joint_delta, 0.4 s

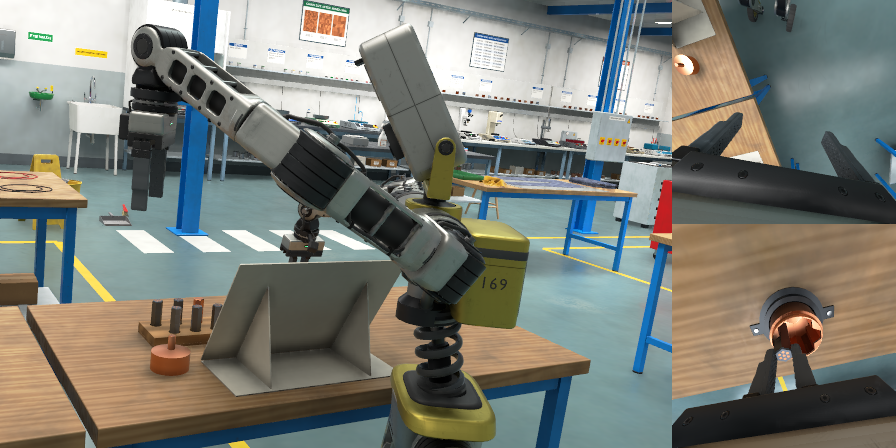R joints 84 102 -103 72 -88 61 -147, 259 -713 98, 12 -17 -98, 88 48 2, 22. L joints 122 31 -93 60 -72 115 -147, 503 234 448, 0 0 -100, 0 100 0, 110. Torso joints 484. Base. Camera 302 1314 637, -7 -98 -18, -99 5 12

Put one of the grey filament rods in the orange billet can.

R500502500502500499500515 B500500500
